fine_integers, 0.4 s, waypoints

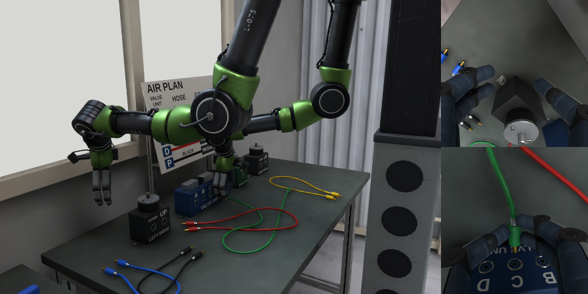R 423 -124 56, 2 9 -100, -2 100 9, 7, tips 0 -13 144, 12 10 146, -12 12 146. L 599 221 145, 1 0 -100, 64 -77 1, 45, tips 0 32 146, 12 -30 147, -12 -30 147. Base. Camera -152 847 516, 50 -83 -25, -86 -51 -2
42290,-12354,5569,-345,31120,1460,675,0,-1285,14399,1151,1030,14571,-1151,1171,14588,59868,22117,14467,29523,10608,169,4473,0,3157,14568,1151,-3026,14656,-1151,-3026,14656,0,0,0

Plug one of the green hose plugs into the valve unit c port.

43050,-12399,5341,-299,31402,1582,0,0,1046,13133,1152,-674,13754,-1151,-645,13757,59837,22104,14475,29521,10607,184,4505,0,3122,14575,1152,-3062,14662,-1152,-3062,14662,21,-1,0
